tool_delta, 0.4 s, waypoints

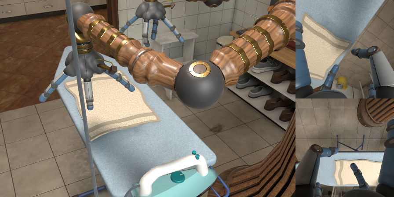R 16 581 1391, 0 100 0, -31 0 -95, 64, tips 0 -42 179, 146 0 157, 0 42 179, -146 0 157. L -193 589 912, -1 100 6, 23 6 -97, 65, tips 0 42 179, 146 0 157, 0 -42 179, -146 0 157. Camera 1629, 0 54 84, 100 -1 0

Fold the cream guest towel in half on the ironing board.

R547647530503498458501t500500500i500500500m500500500r500500500 L500502525499500500500t500500500i500500500m500500500r500500500
